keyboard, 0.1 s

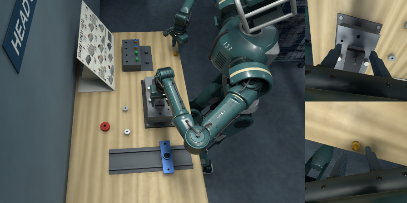R 193 1119 1139, 0 100 0, -58 0 82, 42. L 90 1053 703, 0 100 0, -100 0 -9, 66. Base. Camera 1179, 4 83 56, 100 -5 0

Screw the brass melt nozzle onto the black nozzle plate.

R> d1 L> d4 f6 s26
